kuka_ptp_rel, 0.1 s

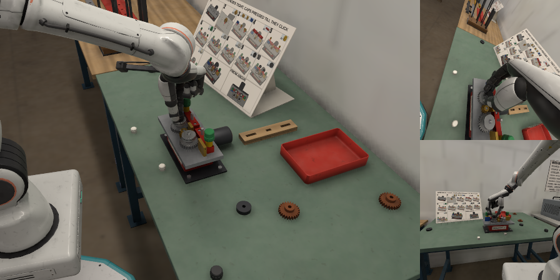R joints -10 -4 122 26 62 -104, 464 205 126, 0 1 -100, 28 96 1, 14, tips 20 49 176, 33 80 176, 13 88 179, -15 61 80, -31 59 73. Torso joints 392. Base. Camera 358 -677 755, 17 75 -64, 98 -22 0

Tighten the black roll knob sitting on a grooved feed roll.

PTP_REL {A1 -0.65, A2 -1.31, A3 1.29, A4 -0.10, A5 -3.31, A6 5.34}
GRIP(0.0)
SET_thumb({thumb_x -2.3, thumb_y -0.4, thumb_z 0.1})
